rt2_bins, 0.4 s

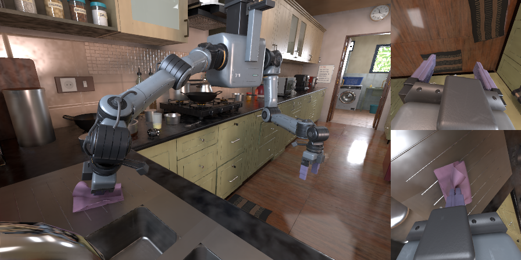R 331 -795 943, -54 -17 -83, -84 18 51, 3. L 454 101 782, 0 0 -100, 0 -100 0, 94. Base. Camera 846 -799 1260, -81 50 -30, 52 85 1

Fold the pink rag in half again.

0 128 128 128 128 128 128 255 128 128 111 128 128 128 0 128 128 128
